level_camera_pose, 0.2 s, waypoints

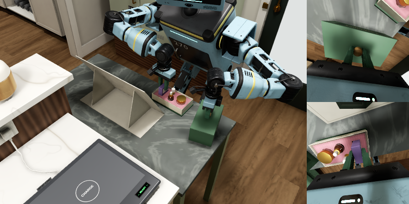R 50 942 1076, 0 100 0, -77 0 63, 23. L 249 922 863, 0 100 0, 39 0 92, 25. Base. Camera 1022, 0 70 71, 100 0 0
R513735519500600500423500563023 L562730466500600500539500592025 B500500500

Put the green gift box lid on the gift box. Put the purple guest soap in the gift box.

R513737519500600500423500563010 L562730466500600500539500592010
